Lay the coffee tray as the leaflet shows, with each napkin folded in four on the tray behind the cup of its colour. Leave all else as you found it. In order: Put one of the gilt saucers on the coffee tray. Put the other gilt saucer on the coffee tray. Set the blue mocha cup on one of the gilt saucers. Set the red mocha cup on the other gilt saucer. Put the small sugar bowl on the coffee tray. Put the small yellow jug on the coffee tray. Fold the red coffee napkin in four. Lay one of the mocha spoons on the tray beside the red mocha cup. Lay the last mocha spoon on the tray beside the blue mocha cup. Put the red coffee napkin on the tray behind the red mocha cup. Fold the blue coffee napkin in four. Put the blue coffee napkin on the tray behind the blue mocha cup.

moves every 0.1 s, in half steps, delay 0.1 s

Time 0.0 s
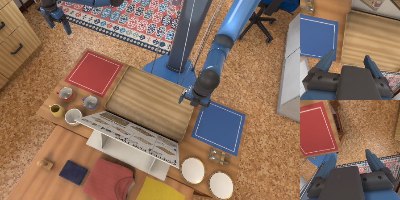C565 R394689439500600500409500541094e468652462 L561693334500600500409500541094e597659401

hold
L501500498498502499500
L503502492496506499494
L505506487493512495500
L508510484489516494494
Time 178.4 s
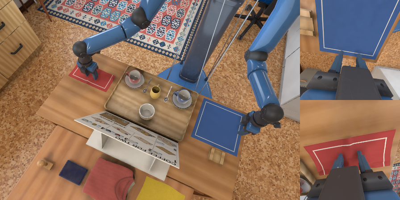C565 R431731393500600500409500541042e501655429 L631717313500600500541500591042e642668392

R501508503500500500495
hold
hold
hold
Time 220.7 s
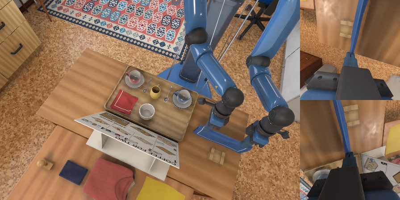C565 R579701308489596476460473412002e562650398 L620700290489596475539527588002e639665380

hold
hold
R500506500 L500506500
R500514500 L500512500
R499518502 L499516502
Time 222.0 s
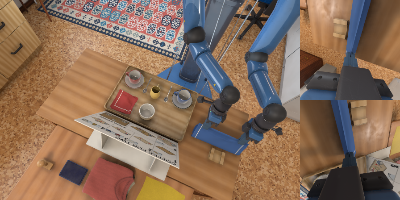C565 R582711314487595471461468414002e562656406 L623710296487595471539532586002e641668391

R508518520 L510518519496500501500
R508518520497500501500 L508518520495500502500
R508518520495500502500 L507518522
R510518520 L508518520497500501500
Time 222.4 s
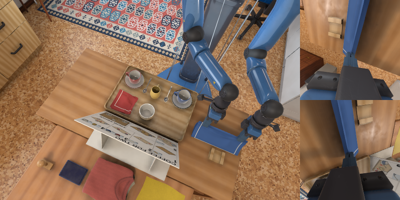C565 R584715318485593468462464415002e562658411 L625715300486594468538535585002e643669397

R510516520497500501500 L510518520497500501500
R508516520497500501500 L510518520496500501500
R508516520496500501500 L510518520496500501500
R510516520 L510516520497500503500
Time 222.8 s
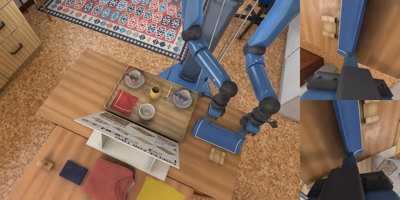C565 R586719322484593465462462416002e562661416 L627719304485593466538537585002e643670404

R510516520497500501500 L510516520
R508518520497500503500 L507518522497500501500
R507518522 L508516520496500501500
R510516520497500501500 L509516522
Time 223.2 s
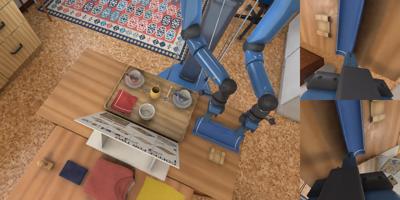C565 R588723327483592464463460416002e562662419 L629723309484592464538540584002e644670410

R510516520 L509516522497500501500
R509516522497500501500 L509516522497500501500
R510514520496500501500 L510514520497500501500
R510514520496500501500 L508514520496500501500
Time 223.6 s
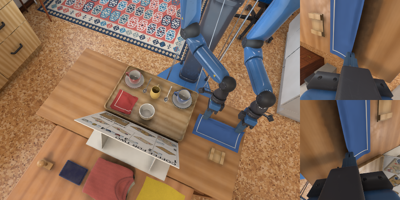C565 R590726332482591462463458417002e562664423 L631726314483591462537541583002e644670416

R508512520497500501500 L507510517496500501500
R507508515497500501500 L507508517497500501500
R506508513497500501500 L506508513497500501500
R505506510497500501500 L505506510497500501500
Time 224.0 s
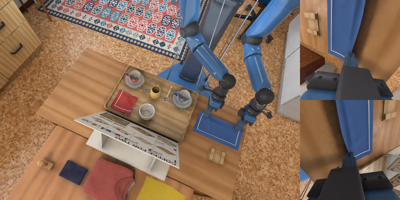C565 R592729335481590460463456418002e561665426 L632728317482590460537544582002e644669421

R504504508 L504504508
hold
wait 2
R500498500500500500514 L500498500500500500514
R499496502500500500512 L500496500500500500512
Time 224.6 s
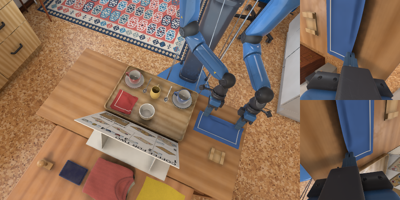C565 R592729336481589459463455419002e561665427 L633729318482590459537544582002e644669422

hold
R500498500 L500496500
R500498500
R500496500
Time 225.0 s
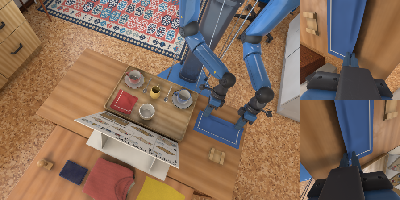C565 R592729336481589459463455419014e561665427 L633728318482590459537544582014e644669422

R501496504503500499500 L502496505502500501500
R503494510505500498500 L505492510504500499500
R506488513508500496500 L506488513508500496500
R507482515510500495500 L507482515510500495500
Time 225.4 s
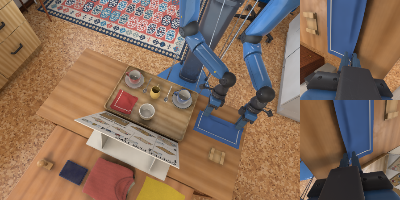C565 R593728338482591461463458417014e561665428 L634727320483591462537542583014e644669422

R504474512512500496500 L506474513513500494500
R503468510513500494500 L505468510513500494500
R504466506513500494500 L502466505513500494500
R503466503513500494500 L501466503513500494500
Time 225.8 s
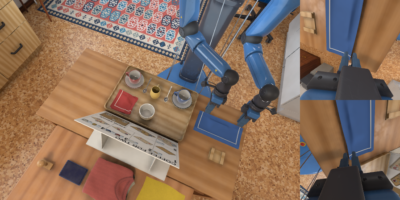C565 R594721340487594470461467414014e561665426 L635721322487594470539533586014e644669419

R500464500512500496500 L500466500512500496500
R497464497511500498500 L499466497512500496500
R498466495510500497500 L498464495510500495500
R496468492508502496500 L498468495508500496500
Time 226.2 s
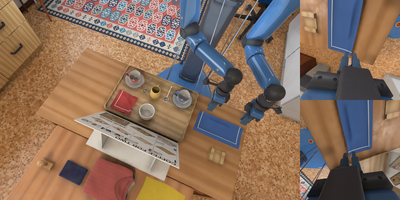C565 R594714340490597478461476411014e562663422 L635713322490597478540524589014e644670413

R497480497505500498500 L499480497505500498500
R500492500503500499500
hold
hold
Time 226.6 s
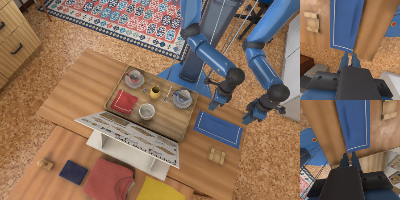C565 R594710339491598481460479411014e562663421 L635710321492598481540520589014e644670410

R483492505498504499500 L496500499502496501526
R463484508496508501500 L493498495504490499500
R445478510494510500500 L489496494506484500500
R433476514494514500500 L486496493506480500500
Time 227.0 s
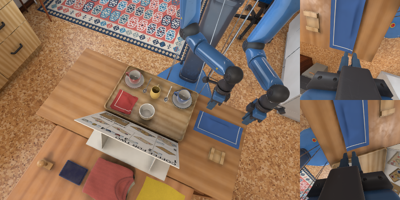C565 R588708341490597479456477413014e559665424 L634710321493598483535518592014e644670408

R426476518494516498500 L486496493508478501500
R422476521492518497500 L486496493508476501500
R419480524494520498500 L484496492508474501500
R418486528494520498540 L484498492506476500500
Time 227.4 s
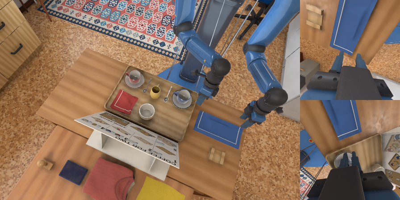C565 R571702345490596476445474421014e552668433 L630709319495599488518513597040e643670403

R417490530495520496540 L486500493506476500500
R416494532496522494540 L484502496506474500500
R418496534496524494540 L482502496504474499500
R418498534497522497540 L484502496504476499500
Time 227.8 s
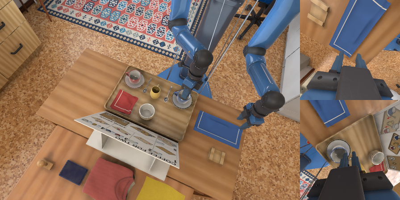C565 R553700352489596474432474432022e547670443 L627709318497600492499508600040e642670399

R420500535497522497540 L485504499504476501500
R421500536496522494540 L485506499504474501500
R419500537496522494540 L484506496504474501500
R417500536498524495500 L484506498502476501500
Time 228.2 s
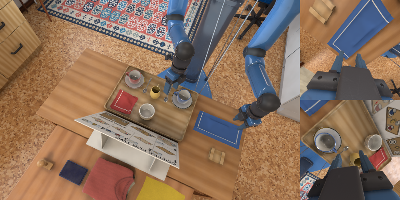C565 R535700360489596473420475445070e545670453 L623710317498600494479505598040e641669396

R420500535498524495500 L483508500502476501500
R420498535495522496500 L485508499502474501500
R420498535495522496500 L485508499502474501500
R420498533498522495500 L485506501502474501500
